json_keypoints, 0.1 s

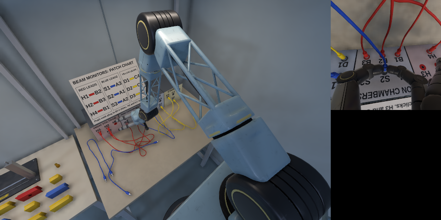R 806 -42 101, 64 8 -77, 6 99 15, 6, tips 0 -17 159, 30 126 155, 0 12 161, -30 126 155. Camera 142 217 952, 51 -42 -75, -64 -77 0
{"arm": {"points": [729.1, -51.7, 192.8, 804.9, -54.5, 98.9, 806.5, -29.3, 102.9], "thumb": [0.0, -17.3, 158.6], "index": [30.3, 125.9, 155.4], "middle": [0.0, 11.6, 161.0], "ring": [-30.3, 126.5, 155.1]}}

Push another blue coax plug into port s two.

{"arm": {"points": [734.2, -51.2, 193.6, 810.2, -51.3, 100.2, 811.4, -31.6, 103.3], "thumb": [0.0, -0.4, 147.8], "index": [30.3, 126.2, 155.2], "middle": [0.0, -15.1, 141.9], "ring": [-30.3, 125.9, 155.7]}}
